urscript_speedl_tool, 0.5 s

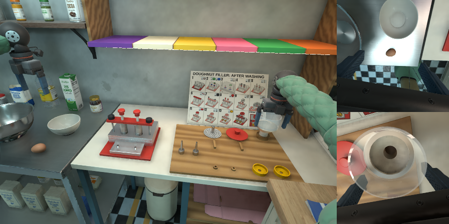R 469 442 679, -1 100 0, 99 1 -13, 110. L -554 281 690, 0 100 0, 95 0 -32, 110. Base. Camera 551, 0 49 87, 100 -1 0

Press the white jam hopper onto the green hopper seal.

speedl(in_tool([0.051, 0.000, 0.040, 0.00, 0.00, 0.00]), a=5) # right
rq_move(0) # right
speedl(in_tool([0.000, -0.001, 0.000, 0.00, 0.00, 0.00]), a=5) # left
rq_move(0) # left
set_base([0.000, 0.000, 0.000])
